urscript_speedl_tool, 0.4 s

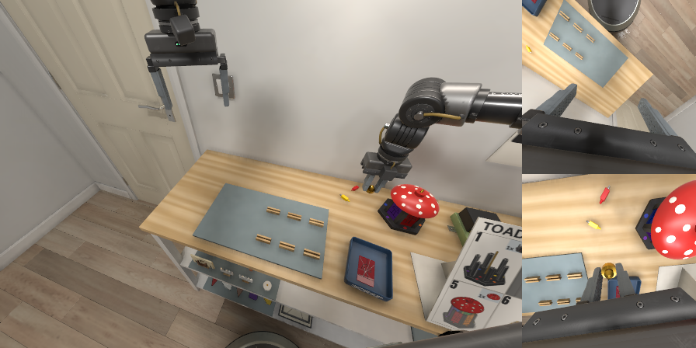R 353 465 416, 0 100 0, 98 1 -20, 25. L -135 177 403, 0 100 0, -99 0 -13, 110. Base. Camera 628, 0 70 72, 100 0 0

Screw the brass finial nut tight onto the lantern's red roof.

speedl(in_tool([0.038, 0.215, -0.065, -0.01, 0.00, -0.65]), a=5) # right
rq_move(254) # right
speedl(in_tool([0.000, 0.000, 0.000, 0.00, 0.00, 0.00]), a=5) # left
rq_move(0) # left
set_base([0.000, 0.000, 0.000])
